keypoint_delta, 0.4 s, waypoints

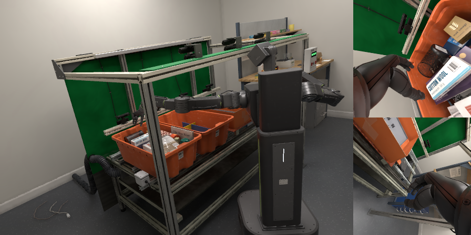R 822 510 1789, 30 92 25, -55 -4 84, 18, tips 13 24 104, 20 55 105, 5 55 105, -9 34 56, -18 33 50. L -354 519 1530, -31 90 -29, 69 0 -73, 66, tips 12 1 105, 20 -78 106, 5 -79 105, -8 -33 56, -18 -33 50. Base. Camera 745, -5 32 95, 99 14 0

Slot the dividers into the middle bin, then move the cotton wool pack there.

R500500500503500496498500504t500500500r500500500l501500500 L507618496503501496496501503t500500500i500500500m500500500r500500500l501500500 B500500500
